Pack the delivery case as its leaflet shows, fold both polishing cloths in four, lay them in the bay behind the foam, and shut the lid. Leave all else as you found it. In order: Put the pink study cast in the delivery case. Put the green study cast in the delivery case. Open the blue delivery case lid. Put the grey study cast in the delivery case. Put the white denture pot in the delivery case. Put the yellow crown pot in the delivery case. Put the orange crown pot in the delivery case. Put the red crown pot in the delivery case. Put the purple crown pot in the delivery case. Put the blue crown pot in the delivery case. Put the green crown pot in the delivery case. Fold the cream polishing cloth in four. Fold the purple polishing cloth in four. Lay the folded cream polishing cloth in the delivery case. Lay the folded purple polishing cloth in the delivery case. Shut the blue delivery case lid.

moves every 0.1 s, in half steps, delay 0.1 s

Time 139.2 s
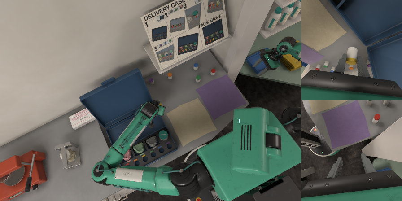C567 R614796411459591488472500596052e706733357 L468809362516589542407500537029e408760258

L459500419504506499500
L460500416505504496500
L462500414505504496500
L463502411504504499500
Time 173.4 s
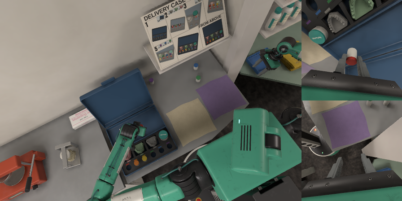C567 R614796411459591488472500596052e706733357 L441809332510593535404500526029e410743224

L452502415
L454502416
L459504417498498501500
L463504418e537436455
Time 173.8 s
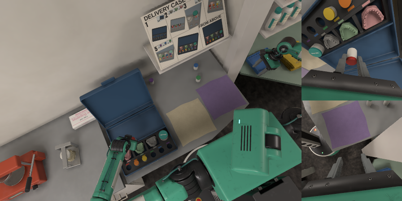C567 R614796411459591488472500596052e706733357 L428810311509593535403500525029e419719206

L469504422
L474506424498498501500
L481506428
L488508434
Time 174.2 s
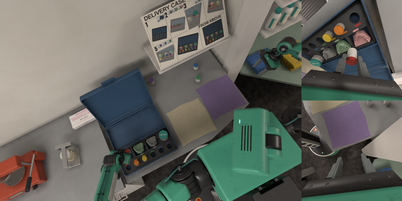C567 R614796411459591488472500596052e706732357 L422812296508594534403500524029e426709199

L493528437502500499500
L497548442504500499500
L500548458504500499500
L501538472
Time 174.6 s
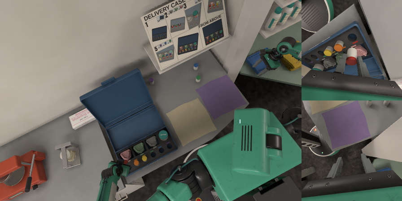C567 R614796411459591488472500596052e706732357 L420818282509593535403500524029e430704196

L501520485502500499500
hold
L501498497
hold
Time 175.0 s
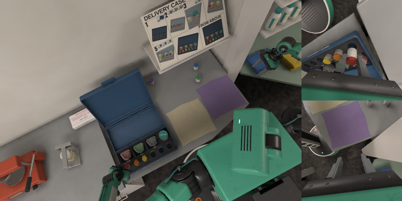C567 R613796411460591488472500596052e706732357 L420823278509593537403500524029e430704196

hold
hold
L502500499
L504500501
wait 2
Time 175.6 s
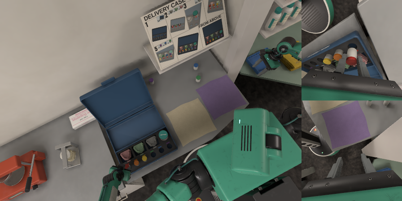C567 R614796411459591488472500596052e706732357 L420823278509593536403500524029e430705196

hold
L499500498
L499506498
L501510497
L501510496
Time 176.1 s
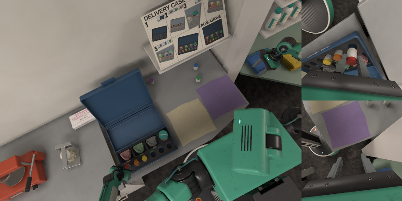C567 R614796411459591488472500596052e706732357 L420824278509593536403500524029e429705197

L501510496
L501510497
L501508497
L501508497
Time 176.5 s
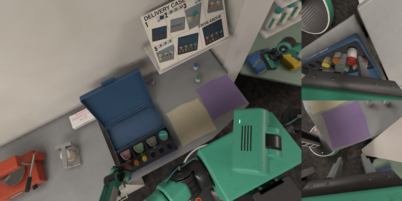C567 R614796411459591488472500596052e706732357 L420827278509593536403500524029e428706198

L502510499
L500510500
L499510498
L501510497
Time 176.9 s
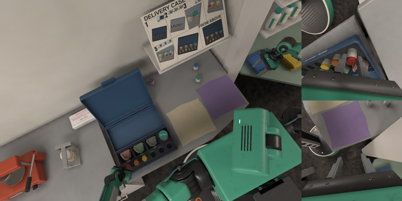C567 R614796411459591488472500596052e706732357 L420829278509593536403500524029e427708198

L501510497
L501510497
L502508499
L500504500
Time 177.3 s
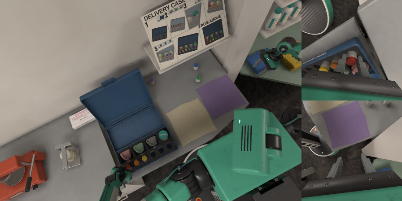C567 R614796411459591488472500596052e706732357 L420832278509593537403500524029e426709199

L499498498
hold
hold
hold
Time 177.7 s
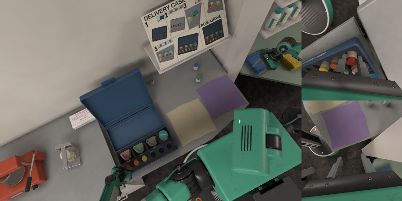C567 R614796411460591488472500596052e706733357 L420832278509593536403500524029e426709199

hold
hold
L502500499500500500514
L502500499500500500506
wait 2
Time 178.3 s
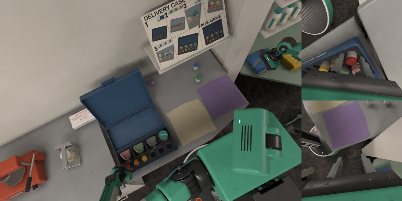C567 R614796411459591488472500596052e706732357 L420832278509593536403500524036e426709200

hold
hold
L500474494
L497450491500500500504
L498436505498498501500
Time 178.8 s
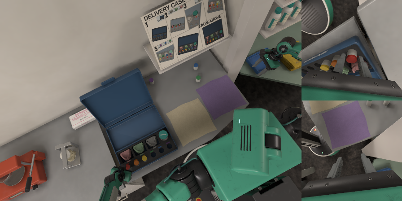C567 R613796411460591488472500596052e706732357 L420826277509593536403500524039e429706197

L500432530494500502505
L499440558492500503500
L499454577492498503500
L503474577496496501500
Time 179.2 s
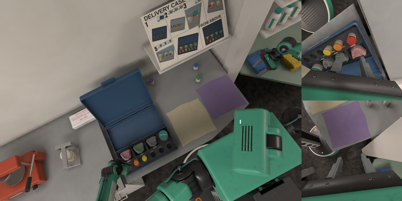C567 R614796411459591488472500596052e706732357 L420815287507594532403500523044e429703197

L510490571500492500500
L522496569504490499500
L534496569504488501505
L544496572504488501500
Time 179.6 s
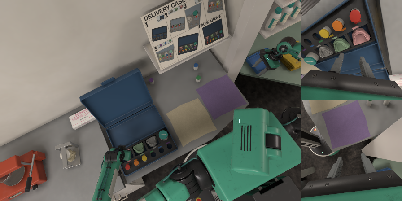C567 R613796411460591488472500596052e706732357 L423812303505594532401500517044e422713203

L550498572504488501500
L558498571504488501500
L562498569504488501500
L568498568506488500500
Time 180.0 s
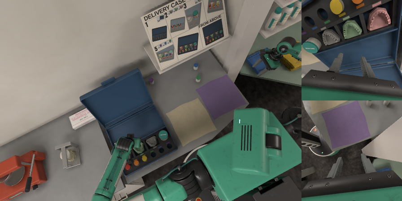C567 R614796411460591488472500596052e706732357 L435812319502594535400499508049e415728212

L570498567506488500500
L572496568504488501503e481594587
L573496570504488499500e488594599
L573498570504488499497e497592607
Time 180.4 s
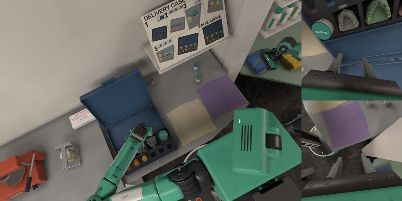C567 R614796411460591488472500596052e706732357 L450812335498592539400499498052e410749228

L570500569504488501500e506588610
L566498568504488501500
L562498568504488501500
L555498568504488501500
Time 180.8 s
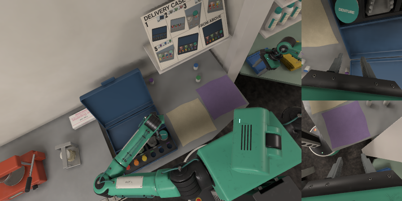C567 R614796411460591488472500596052e706732357 L467812353494591541401499487049e412772258

L549498568504488501500
L540500567507484502500
L532502567510478503500
L527504567510474505500e541532581
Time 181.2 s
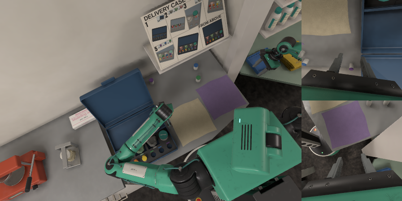C567 R614796411459591488472500596052e706732357 L476812369487589544403499474049e420782279

L525508565512472504500e544530578
L523510566513470506500e549532574
L521512567513470506500e555530572
L517514566513470506500e555524566
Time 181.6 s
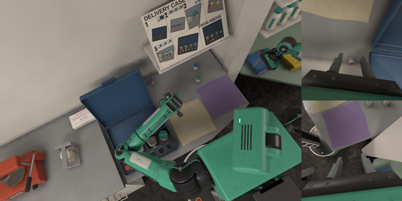C567 R614796411459591488472500596052e706732357 L482814384473584547412498453049e431789296

L512516564513470506500e555520561
L505516564513470506500e553516556
L497516565513470508500e550512553
L482512563514472510500e544504546
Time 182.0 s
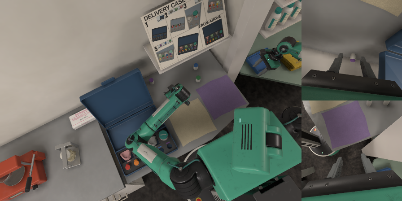C567 R614796411459591488472500596052e706732357 L483818398460579546424499435049e440792306

L464510561512472511500e533498539
L443508560512474511500e524492534
L427510557511476513500e515490526
L420518549507482508500e506488517
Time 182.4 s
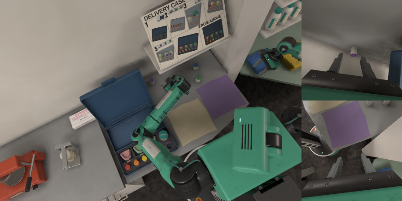C567 R614796411459591488472500596052e706732357 L472821414441569542441499419049e449791316

L425524539503490501500e499490509
L439522525
L458518514499500498500
L478510503
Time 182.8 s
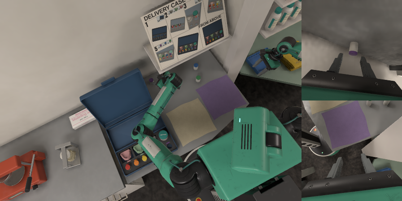C567 R614796411459591488472500596052e706732357 L460826421439569540445500416049e448790317

hold
hold
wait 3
L497498497
hold
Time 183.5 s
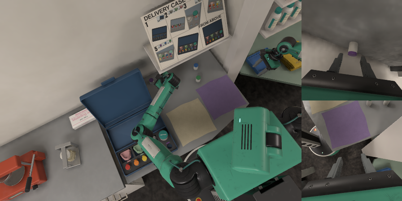C567 R614796411459591488472500596052e706732357 L459827421440569540445500416049e448790317

hold
hold
L494506500499500496500
L491516503495500493496
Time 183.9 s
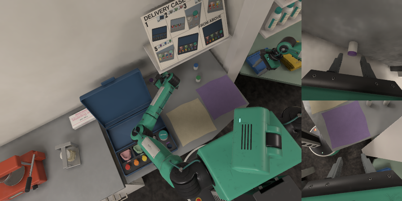C567 R614796411459591488472500596052e706732357 L458827421440569540445500417049e448790317

L487524505495500491500
L485526505494500489500
L487522505495500491500
L490512501496500495500
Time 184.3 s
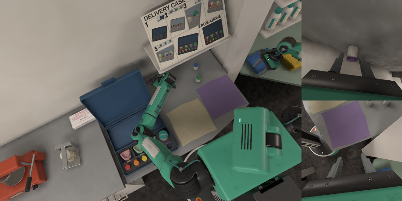C567 R614796411459591488472500596052e706732357 L455833423445576536445500416045e449791317

L494504500499502496500
L497500499499502498503
L499498496500500500500
hold
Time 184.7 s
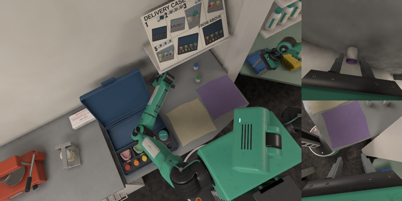C567 R614796411459591488472500596052e706732357 L455834423447577535444500417048e449791317

L499498498500500500496
hold
hold
hold
L499498496502500499496
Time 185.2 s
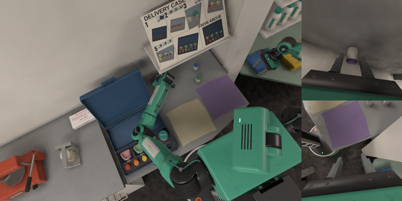C567 R614796411459591488472500596052e706732357 L455834423447577535444500417044e449791317

hold
L499498496500500500496
hold
L499498498500500500496
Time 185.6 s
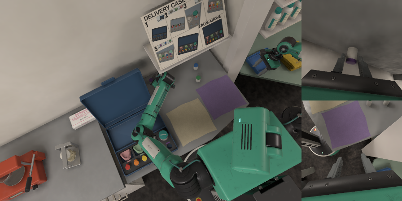C567 R614796411459591488472500596052e706732357 L454834423447577536444500417036e448791317

hold
L499498498500500500496
hold
L501498497500500500496
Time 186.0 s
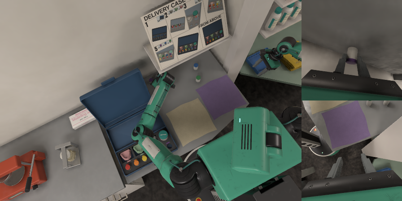C567 R614796411459591488472500596052e706732357 L454834423447577536444500417029e448791317

hold
L499498496500500500496
L499498496500500500505
hold
L499498498
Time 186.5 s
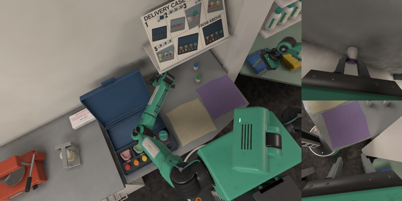C567 R614796411459591488472500596052e706732357 L455834423447577535444500417029e449791317

hold
L501490496503500503500
L506474494508500510500
L519462487511500513500e496494501
L535454479509500514500e497494503
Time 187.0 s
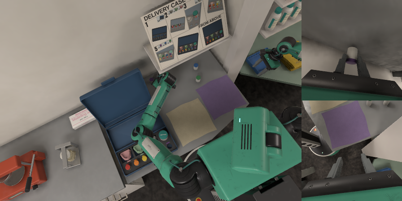C567 R614796411459591488472500596052e706732357 L457829422442572539444500417029e448790316

L551456470506500511500e503500503
L565464461503502503500e507506502
L573472454497510497500
L577482446493518492500
